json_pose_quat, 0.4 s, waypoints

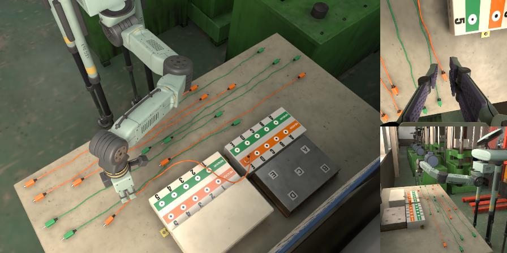R 764 -313 124, 9 -6 -99, 99 -13 10, 21. Base. Camera 1114 -344 1009, -41 32 -86, 60 80 1
{"arm": {"position": [0.764, -0.313, 0.124], "rotation": [0.052, 0.752, 0.657, 0.015], "gripper": 0.021}, "base": [0.000, 0.000, 0.000]}

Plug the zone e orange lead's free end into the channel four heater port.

{"arm": {"position": [0.767, -0.392, 0.080], "rotation": [0.080, 0.628, 0.771, -0.066]}}
